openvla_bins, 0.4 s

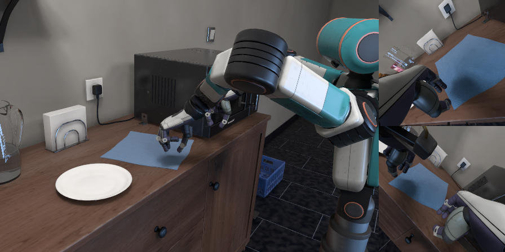R 93 -10 1121, -6 94 34, -92 -18 35, 24, tips 16 28 122, 24 67 123, 6 67 123, -9 31 78, -18 32 70. L -50 66 994, -6 94 34, 97 13 -19, 24, tips 16 -28 122, 23 -67 123, 6 -67 123, -9 -32 78, -18 -32 71. Camera 469, 6 -94 -34

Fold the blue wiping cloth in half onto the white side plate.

128 128 128 128 128 128 66 128 128 128 128 128 128 128 128 128 128 128 128 128 128 128 126 159 139 128 128 128 66 128 128 128 128 128 128 128 128 128 128 128 128 128 128 128
